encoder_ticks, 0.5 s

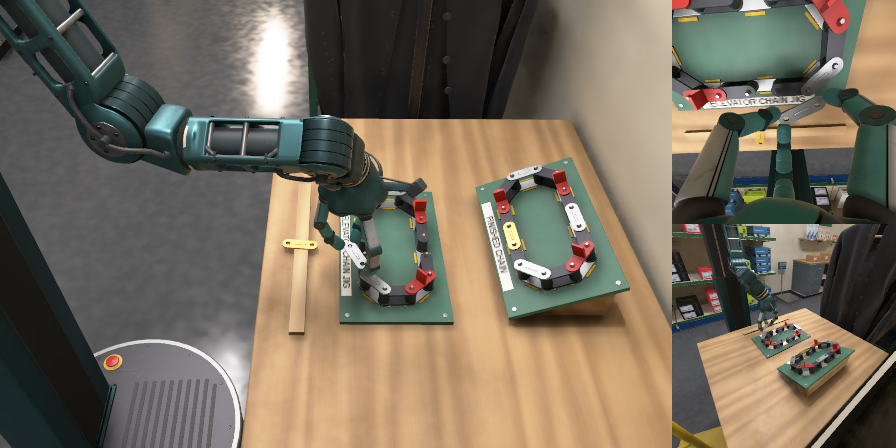R joints 15 18 79 37 -82 112, 511 -44 78, -1 1 -100, -60 -80 0, 43, tips 0 -14 152, 51 30 152, -14 8 153. Torso joints 839. Base. Camera 453 -681 752, 4 71 -70, 100 -5 1
2216,2255,2948,2474,1109,3321,43,0,-14,152,51,30,152,-14,8,153,839,0,0,2048

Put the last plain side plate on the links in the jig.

2155,2313,2853,2398,1281,3514,28,0,-11,151,48,27,152,-11,6,152,839,0,0,2048
